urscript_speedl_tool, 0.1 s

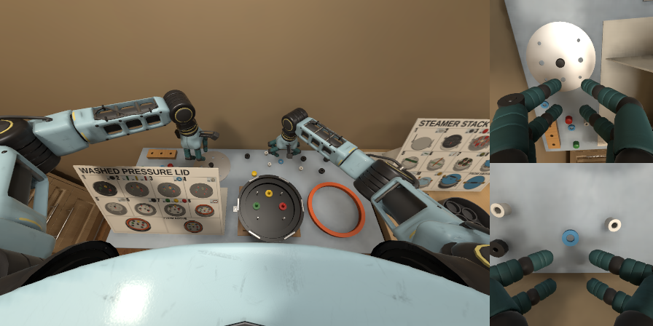R 171 636 409, 0 100 3, -100 0 1, 34, tips 19 -25 110, 19 25 110, -19 25 109, -19 -25 109. L -173 522 339, 0 100 0, -10 0 -99, 22, tips 19 19 131, 19 -19 131, -19 -19 131, -19 18 131. Base. Head 0 60. Camera 679, 0 87 49, 100 0 0

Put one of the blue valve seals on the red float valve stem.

speedl(in_tool([0.002, 0.001, 0.083, 0.00, 0.00, 0.04]), a=5) # right
rq_move(176) # right
set_thumb([0.000, 0.000, 0.000]) # right
set_index([0.000, 0.000, 0.000]) # right
set_middle([0.000, 0.000, 0.000]) # right
set_ring([0.000, 0.000, 0.000]) # right
speedl(in_tool([0.000, 0.000, 0.000, 0.00, 0.00, 0.00]), a=5) # left
rq_move(204) # left
set_thumb([0.000, 0.000, 0.000]) # left
set_index([0.000, 0.000, 0.000]) # left
set_middle([0.000, 0.000, 0.000]) # left
set_ring([0.000, 0.000, 0.000]) # left
set_base([0.000, 0.000, 0.00])
set_head([0.00, 0.00])
